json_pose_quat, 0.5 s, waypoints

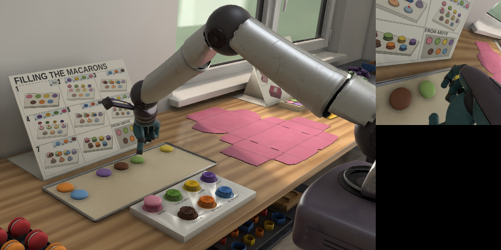R 747 -92 58, 0 0 -100, 65 -76 0, 32, tips 15 15 108, 16 79 109, 7 43 74, -10 41 66, -21 39 60. Camera -111 797 599, 57 -74 -34, -77 -63 7
{"arm": {"position": [0.747, -0.092, 0.058], "rotation": [0.000, -0.938, -0.346, 0.001], "gripper": 0.032, "thumb": [0.015, 0.015, 0.108], "index": [0.016, 0.079, 0.109], "middle": [0.007, 0.043, 0.074], "ring": [-0.010, 0.041, 0.066], "little": [-0.021, 0.039, 0.060]}}

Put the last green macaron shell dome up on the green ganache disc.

{"arm": {"position": [0.777, -0.117, 0.016], "rotation": [0.001, -0.943, -0.334, 0.000], "gripper": 0.031, "thumb": [0.015, 0.015, 0.109], "index": [0.015, 0.079, 0.109], "little": [-0.021, 0.039, 0.059]}}
